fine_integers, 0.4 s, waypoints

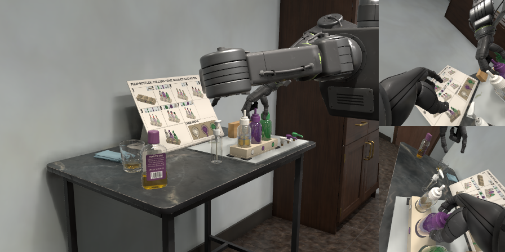R 436 -58 138, -2 -3 -100, 67 74 -3, 43, tips 13 11 105, 20 67 105, 5 67 105, -9 34 51, -18 34 47. L 474 140 222, 48 -43 -77, -57 52 -64, 25, tips 6 -21 104, 17 -79 105, 5 -37 53, -9 -36 47, -18 -35 42. Base. Camera -310 1153 397, 65 -73 -20, -75 -66 -1
43642,-5841,13772,-11232,-29273,553,4308,1312,1136,10466,2023,6670,10537,467,6739,10534,-852,3369,5135,-1804,3365,4651,47427,14003,22234,-10990,24832,-8999,2454,592,-2080,10414,1741,-7852,10481,500,-3735,5259,-872,-3596,4708,-1753,-3498,4243,0,0,0

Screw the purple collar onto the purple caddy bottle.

44074,-5623,14083,260,-31499,165,4378,1319,1094,10465,1997,6715,10537,566,6739,10534,-855,3389,5544,-1842,3358,4827,47443,14089,22191,-10998,24833,-9008,2460,601,-2091,10414,1745,-7842,10482,501,-3737,5253,-902,-3518,4679,-1794,-3498,4237,-6,6,0
